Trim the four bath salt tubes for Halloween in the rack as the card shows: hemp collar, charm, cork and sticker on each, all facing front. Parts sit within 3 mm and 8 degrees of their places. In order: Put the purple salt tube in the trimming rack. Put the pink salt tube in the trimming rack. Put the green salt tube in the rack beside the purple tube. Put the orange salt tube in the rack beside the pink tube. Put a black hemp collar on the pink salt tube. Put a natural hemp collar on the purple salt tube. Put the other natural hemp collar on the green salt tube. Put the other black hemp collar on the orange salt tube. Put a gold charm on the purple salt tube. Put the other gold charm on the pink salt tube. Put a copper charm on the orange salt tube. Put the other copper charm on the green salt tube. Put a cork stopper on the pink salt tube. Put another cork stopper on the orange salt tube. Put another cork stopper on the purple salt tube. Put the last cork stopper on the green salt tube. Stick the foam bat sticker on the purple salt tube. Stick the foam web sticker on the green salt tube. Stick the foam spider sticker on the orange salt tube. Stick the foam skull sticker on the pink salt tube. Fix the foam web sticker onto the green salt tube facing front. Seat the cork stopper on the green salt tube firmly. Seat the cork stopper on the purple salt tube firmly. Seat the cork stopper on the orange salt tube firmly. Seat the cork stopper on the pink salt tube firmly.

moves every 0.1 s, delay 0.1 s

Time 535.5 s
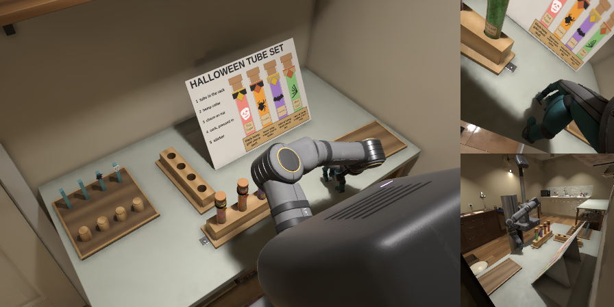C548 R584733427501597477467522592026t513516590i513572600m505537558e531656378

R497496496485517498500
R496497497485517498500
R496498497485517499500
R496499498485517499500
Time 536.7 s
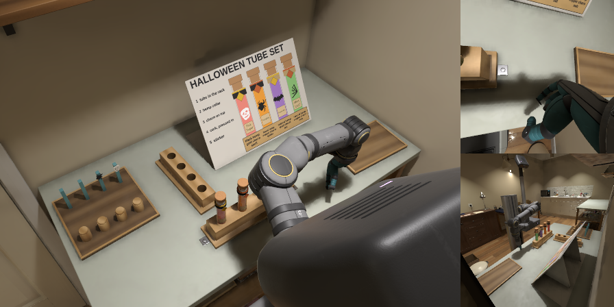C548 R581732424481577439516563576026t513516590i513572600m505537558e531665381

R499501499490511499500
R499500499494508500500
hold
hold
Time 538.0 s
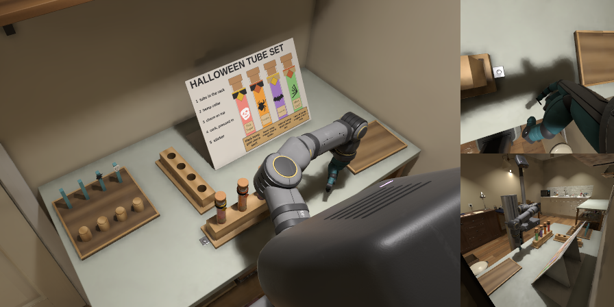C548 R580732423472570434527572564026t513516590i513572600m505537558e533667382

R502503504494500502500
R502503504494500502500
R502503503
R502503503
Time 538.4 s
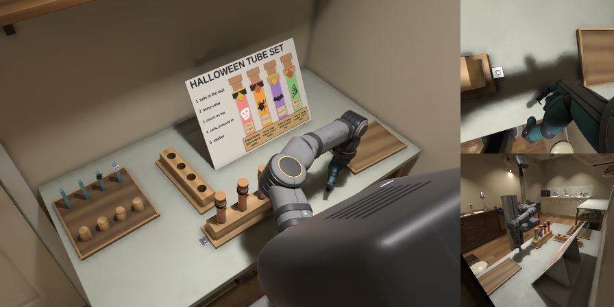C548 R581732424471566430526575561026t513516590i513572600m505537558e537669383

R502502504
R502502504
R501501504
R501501504502500500500
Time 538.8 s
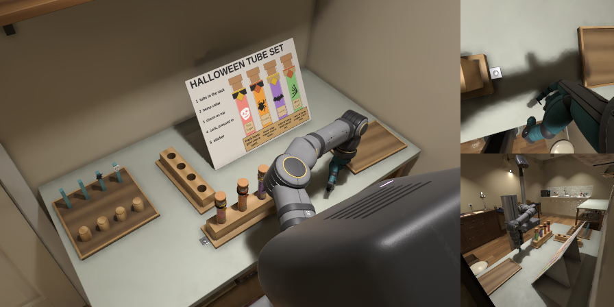C548 R581733425471564429525577559026t513516590i513572600m505537558e539670384

R501501504503500499500
R501501504505500498500
R501501504506500497500
R502502503507500497500
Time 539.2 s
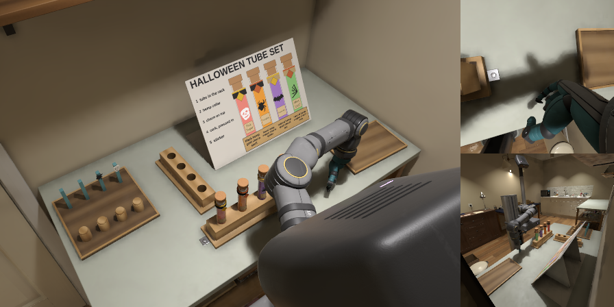C548 R582733426471566430525575560026t513516590i513572600m505537558e539670384

R501502502509500496500
R501503502511500496500
R500503501512500495500
R500504501512500495500
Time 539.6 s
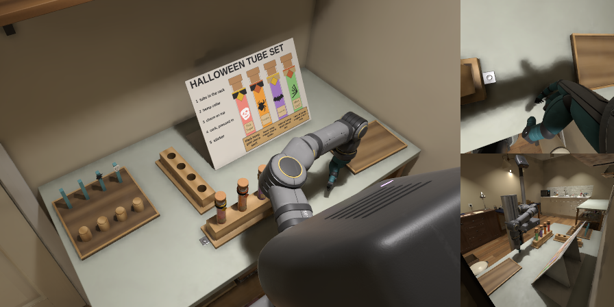C548 R582734427474573437528569567026t513516590i513572600m505537558e536669383

R500503501511500495500
R500503502510500495500
R501503502509500496500
R501503502508500496500
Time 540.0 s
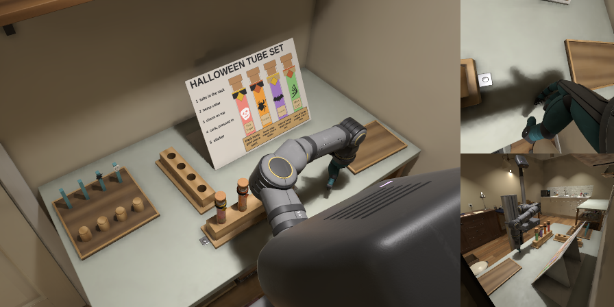C548 R582736428477581446531558575026t513516590i513572600m505537558e530667381

R502503502506500497500
R501502503505500498500
R501502503
R501501502502500499500
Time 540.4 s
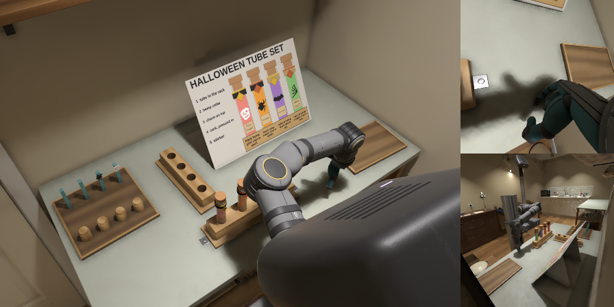C548 R583737429480585452533552579026t513516590i513572600m505537558e528667380

hold
hold
hold
hold
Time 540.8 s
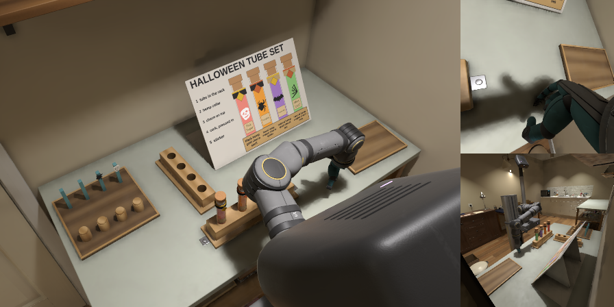C548 R583737429481587454534550580025t513516590i513571600m505537558e527666380

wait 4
R500500501
R501500502
R502500504501500500500
R503500505
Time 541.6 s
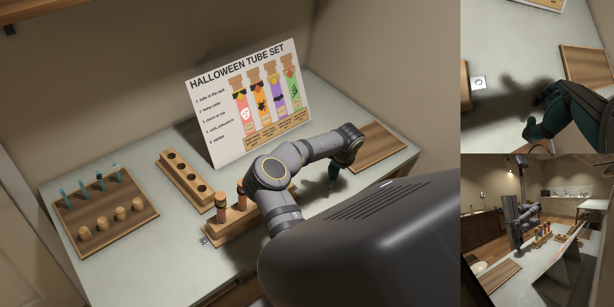C548 R583737429481587454534550580025t513516590i513571600m505537558e527666380

R503499505502500499500
R503498505503500499500
R502497504504500498500
R501495504505500498500
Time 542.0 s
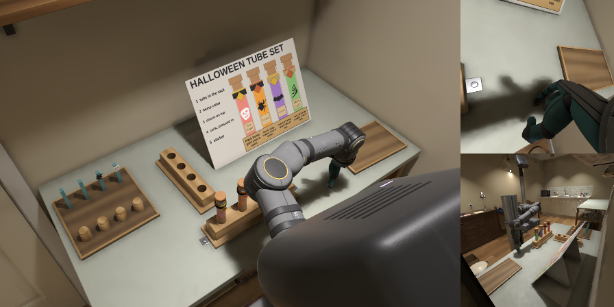C548 R584737431482588455534548581026t513516590i513572600m505537558e528667380

R501494503506500497500
R501493502506500497500
hold
R501496501
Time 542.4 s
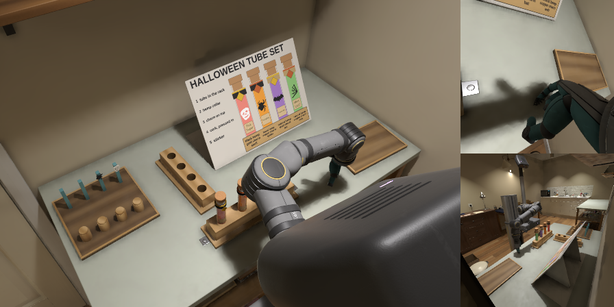C548 R584736432484590460535543583026t513516590i513572600m505537558e526665379

hold
hold
hold
hold
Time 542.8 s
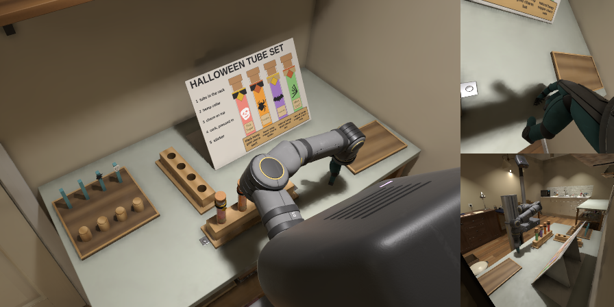C548 R585735432485591462535541584026t513516590i513572600m505537558e526665379

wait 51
R498502499502503499500e493503498
R497504498504506499500
R496505497506509497500
R496506498508511496500
R496506499510512495500
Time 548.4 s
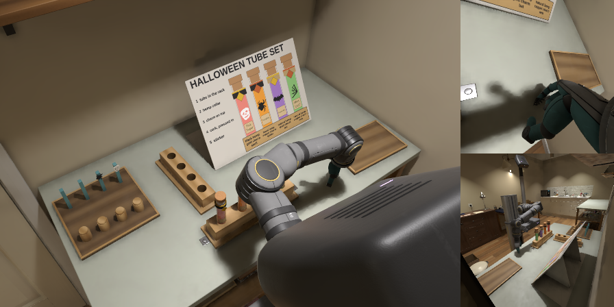C548 R584736432484593467541537583026t513516590i513572600m505537558e523665378

R496506500512513493500
R497506501514512491500
R497506502515511490500
R498505502515510489500
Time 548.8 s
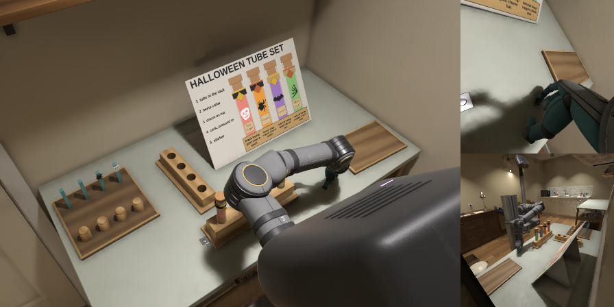C548 R583738433487597480554523581026t513516590i513573600m505537558e517666375

R499504502514508490500e477511485
R500502501510506492500
hold
hold
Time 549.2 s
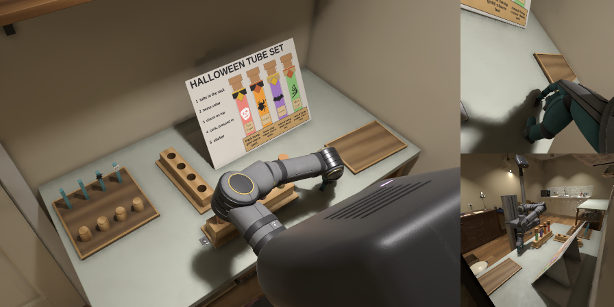C548 R583739433496600495562507578026t513516590i513573600m505537558e510669370

hold
hold
hold
hold
